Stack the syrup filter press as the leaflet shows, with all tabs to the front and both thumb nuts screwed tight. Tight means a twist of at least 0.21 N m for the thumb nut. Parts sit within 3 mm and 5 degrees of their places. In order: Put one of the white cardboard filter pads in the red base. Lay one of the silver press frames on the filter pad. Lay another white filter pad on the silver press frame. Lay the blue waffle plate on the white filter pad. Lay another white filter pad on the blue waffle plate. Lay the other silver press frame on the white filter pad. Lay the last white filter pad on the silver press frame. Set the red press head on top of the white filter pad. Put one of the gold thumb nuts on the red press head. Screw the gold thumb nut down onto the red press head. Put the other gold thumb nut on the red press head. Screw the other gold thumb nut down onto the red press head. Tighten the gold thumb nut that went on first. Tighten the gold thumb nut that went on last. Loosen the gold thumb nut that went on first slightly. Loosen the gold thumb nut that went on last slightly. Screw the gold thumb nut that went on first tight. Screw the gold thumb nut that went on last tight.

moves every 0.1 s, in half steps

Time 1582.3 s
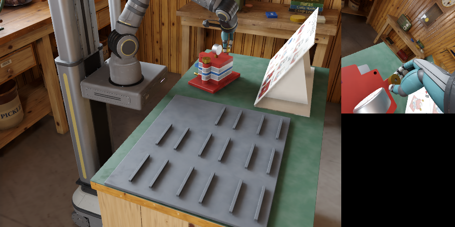C533 R556629572500600499540501592022t513523604i519558605m503557605e480564577

hold
hold
hold
R497496497500518500500
R497496497500534500500
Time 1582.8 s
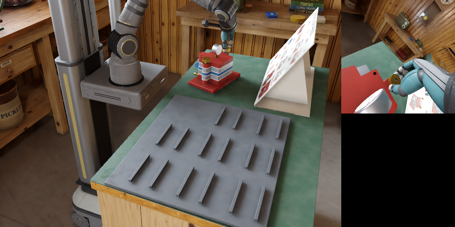C533 R556629572500600499543501590022t513523604i519558605m503557605e479563576

R497496497500532500500
hold
hold
hold
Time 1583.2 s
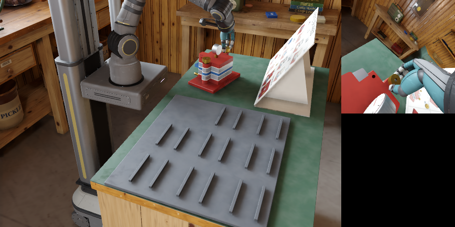C533 R556629572500600499555501583022t513523604i519558605m503557605e475562575

R499494497500518500500
R498494499500530500500
R498494499501530498500t510526489i498480492
hold
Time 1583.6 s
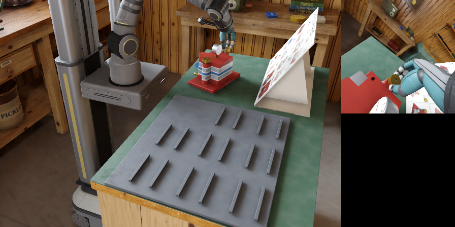C533 R556629572500600499565501576022t512523604i519558605m503557605e471560574

hold
hold
hold
R499494497500516500500
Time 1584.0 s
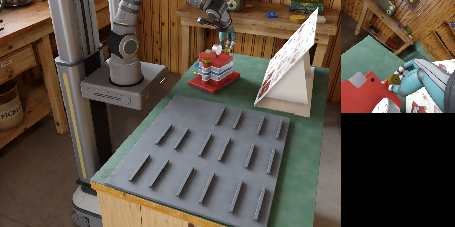C533 R556629572500600499566500575022t513522604i519558605m503557605e470560574

R499496497500530500500
R498494499500530500500
hold
hold
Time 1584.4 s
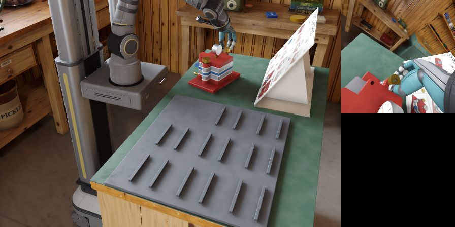C533 R556629572500600499576501565022t513522604i519558605m503556605e466559572

hold
hold
R499496497500516500500
R499496497500530500500
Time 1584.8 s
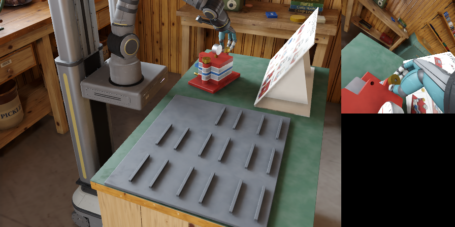C533 R556629572500600499576501565022t513522604i519558605m503556605e466559571

R499494497500528500500
R499494497500518500500
hold
hold
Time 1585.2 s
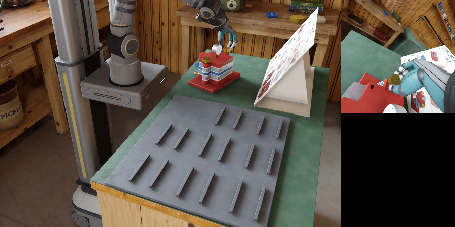C533 R556629572500600499584501554022t513523604i519558605m504557605e463558569

Rt511527489i497479493
Rt509521493i498484495m500494498
Rt503507499i499495499m500498500
Rt500499500i501500500m500501500
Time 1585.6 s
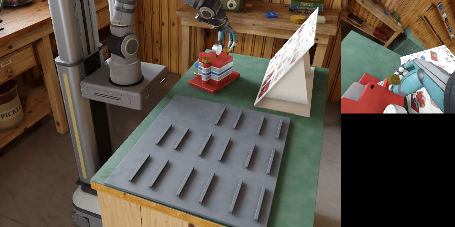C533 R556629572500600499584501553023t513522604i519558605m503557605e463558569

Rt500499500i500501500m500501500
Rt500499500i500502500m500502500
Rt500498500i500502500m500502500
Rt500493500i500505500m500506500
